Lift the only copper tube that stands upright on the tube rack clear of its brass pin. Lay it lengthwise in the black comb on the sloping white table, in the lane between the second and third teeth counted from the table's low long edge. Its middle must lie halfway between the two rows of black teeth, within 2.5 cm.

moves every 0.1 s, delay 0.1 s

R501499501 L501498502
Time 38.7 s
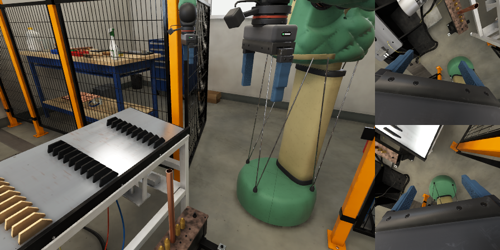C525 R500540525497600502478497597110e511396616 L543536357503600498478502598110e666489359

L501499501
hold
L501502502499500502500
L500505503498499503500
L500509505498499504500
L499514508497498505496
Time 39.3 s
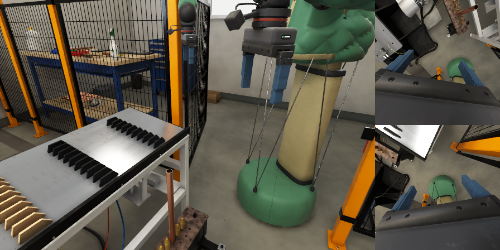C525 R500540525497600502478497597110e511396616 L542538357501600497477503597110e668488359

L497518510496498507500
L495522511495497509495
L494526513495497510500
L494530513494497511497
L493533514493497512500
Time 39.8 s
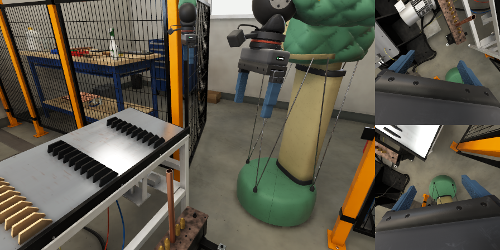C525 R500540525497600502478497597110e511396616 L539551362487598489472507596100e672488359

L492533515493497513500
L491535517493496514500
L490536518493496514495
L489535518492496514500
L490534519492496514497
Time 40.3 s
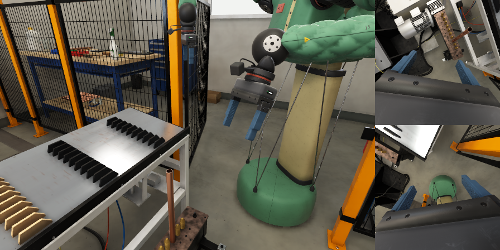C525 R500540525497600502478497597110e511396616 L532572370464589473462513592095e674496361

L490535520493496514500
L489534518493496513497
L487535518492496513500
L486534519492496514500
L487533519492496514500
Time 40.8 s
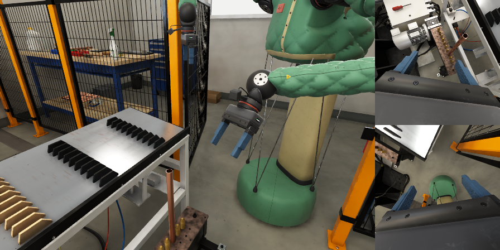C525 R500540525497600502478497597110e511396615 L526589378448576460454514587089e673519369

L488534520492496514495
L488533519492496514500e495558534
L487532518492496514497
L486532516492496514500
L486534516492496514500
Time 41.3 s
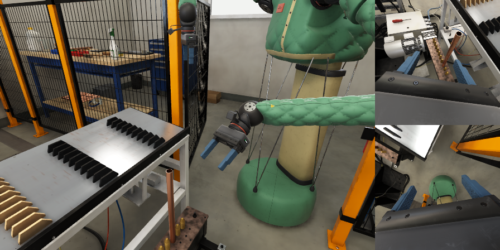C525 R500540525497600502478497597110e511396615 L517607387435555447444513582081e673548386

L486534514492495513500e490553545
L487534513492495513495
L486535513492496514500
L485535512492496513500e481540546
L485533508493496513500
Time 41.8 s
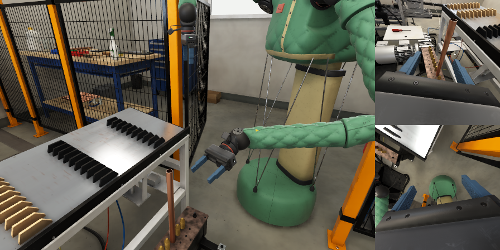C525 R500540525497600502478497597110e511396615 L509625393429530436436509576076e668573410

L484532505493496512495
L484529503494497511500
L485524501494497510500
L487520498495497509500e468510518
L489515496497498506500
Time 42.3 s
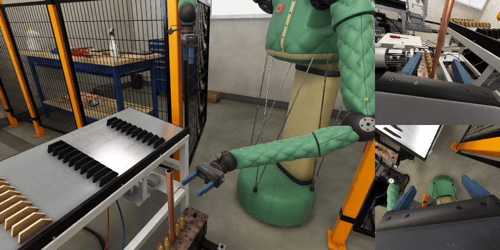C525 R500540525497600502478497597110e511396615 L500640394429508430430504571071e654583425

L491511495498499504500
L494508495499499501503
L495504497500500500500
L497502499
L500500499500500500497
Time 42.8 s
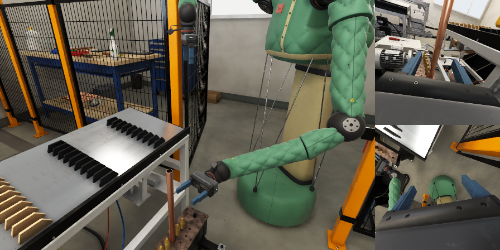C525 R500540525497600502478497597110e511396615 L496646392430503429429502570074e648584427

L500499500
hold
hold
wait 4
L501497501
L502496502
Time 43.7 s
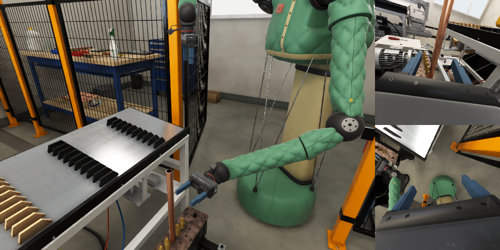C525 R500540525497600502478497597110e511396615 L496646392430503429429502570070e648584427

hold
L501497501
hold
hold
L499498500500500500503
L497498498500500500494
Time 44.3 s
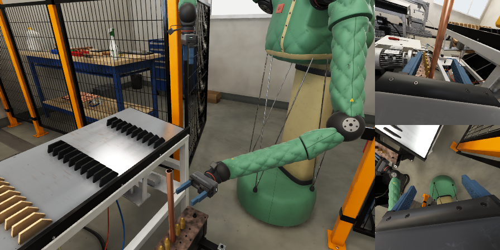C525 R500540525497600502478497597110e511396615 L496646392430503429429502570070e648584427

L494498495
L491498492500500500484
L488498488
L486498485500500500494
L485498485
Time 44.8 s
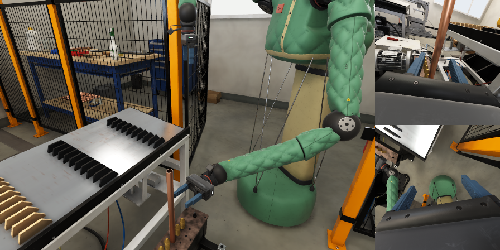C525 R500540525497600502478497597110e511396615 L490646385430503429429502570051e642583426

L484497486500500500495
L487497487
L490497490
L495498493
L497497497
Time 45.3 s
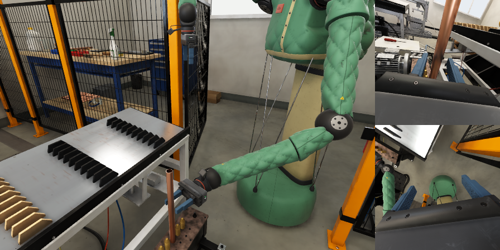C525 R500540525497600502478497597110e511396615 L484646380430503429429502570046e635582426

hold
L500498500500500500503
hold
L500498501500500500496
hold
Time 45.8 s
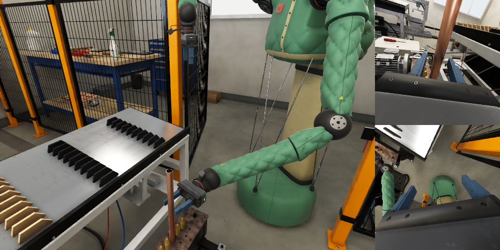C525 R500540525497600502478497597110e511396615 L484646379430503429429502570046e635581426

hold
hold
L501498501499500500460
L501498501499500500460
L501497501500500500476
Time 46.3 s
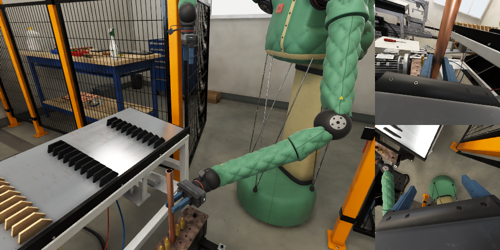C525 R500540525497600502478497597110e511396615 L484646380430503429429503570021e635581426

hold
hold
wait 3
L500495500
L500492500
L500488501
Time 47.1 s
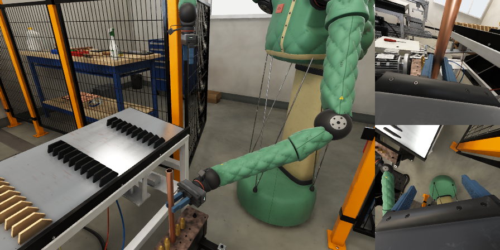C525 R500540525497600502478497597110e511396615 L484645379430503429429502570021e636581425

L501484501
L501480501
L501478501
L501477501
L501477501
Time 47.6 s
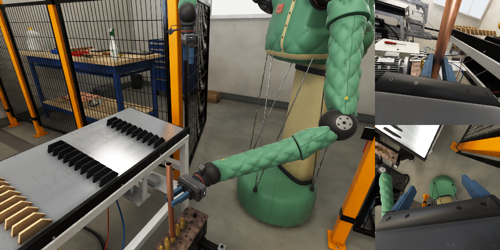C525 R500540525497600502478497597110e511396615 L484637379430503429429502570021e640581423

L501477501
L500478501e498496495
L500480501
L500483502
L501487502
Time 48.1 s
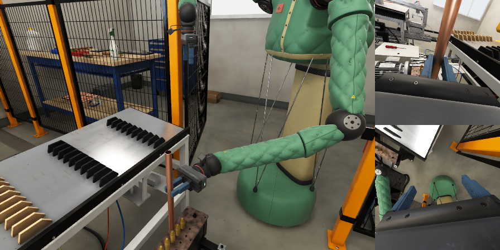C525 R500540525497600502478497597110e511396615 L484626380430503429429502570021e643579420

L500491501
L500494501
hold
L501497501
hold
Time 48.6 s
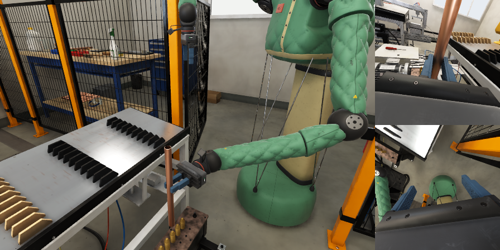C525 R500540525497600502478497597110e511396615 L483624380430503429429502570021e643579419

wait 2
L501497500
L500495500
L500493501
L500490502500500500500
L500488502501500499500
L500486503503500498500
